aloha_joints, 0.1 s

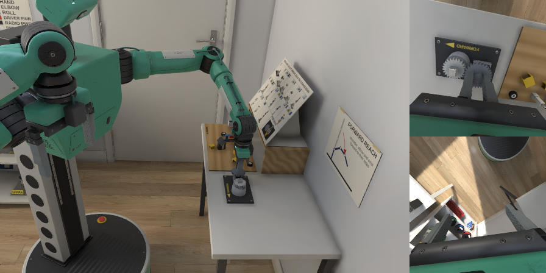R joints 134 69 -93 116 -58 116 -126, 399 -360 524, 1 -1 -100, 0 100 -1, 110. L joints 90 52 -113 97 87 -67 72, 587 318 87, 0 0 -100, -43 90 0, 18. Torso joints 588. Base. Camera 822 -742 903, -30 79 -53, 92 39 6
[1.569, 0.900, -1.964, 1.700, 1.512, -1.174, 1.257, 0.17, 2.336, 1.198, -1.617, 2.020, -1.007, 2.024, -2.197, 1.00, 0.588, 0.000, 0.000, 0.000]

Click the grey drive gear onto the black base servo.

[1.565, 0.900, -1.964, 1.698, 1.510, -1.172, 1.265, 0.00, 2.336, 1.198, -1.618, 2.020, -1.007, 2.024, -2.197, 1.00, 0.588, 0.000, 0.000, 0.000]
